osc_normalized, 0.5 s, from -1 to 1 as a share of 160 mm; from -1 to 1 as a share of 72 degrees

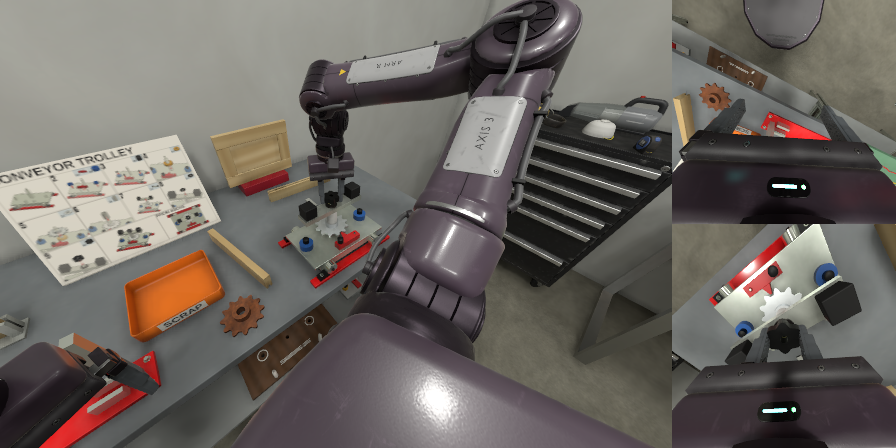R 341 -523 167, 0 0 -100, 79 61 0, 40. L 319 29 223, 0 0 -100, 0 100 0, 110. Camera 92 -76 537, 34 -65 -68, -89 -46 0

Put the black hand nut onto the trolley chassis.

[0.000, 0.000, 0.000, 0.000, 0.000, -0.021, -0.05, 0.000, 0.000, 0.000, 0.000, 0.000, 0.000, -1.00]
